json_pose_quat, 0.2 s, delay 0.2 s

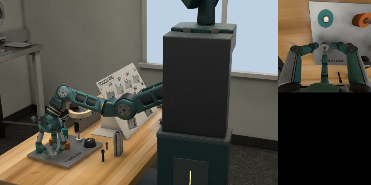R -13 607 49, 0 0 -100, 77 -64 0, 39, tips 0 -28 153, 24 14 152, -24 14 152. Base. Camera -1321 -200 780, 90 30 -31, 31 -95 -1
{"arm": {"position": [-0.013, 0.607, 0.049], "rotation": [0.002, 0.906, 0.424, 0.001], "gripper": 0.039, "thumb": [0.000, -0.028, 0.153], "index": [0.024, 0.014, 0.152], "middle": [-0.024, 0.014, 0.152]}, "base": [0.000, 0.000, 0.000]}

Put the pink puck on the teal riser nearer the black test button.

{"arm": {"position": [0.039, 0.628, 0.122], "rotation": [0.001, 0.950, 0.313, 0.001], "gripper": 0.059, "thumb": [0.000, -0.038, 0.153], "index": [0.034, 0.019, 0.153], "middle": [-0.033, 0.019, 0.152]}}
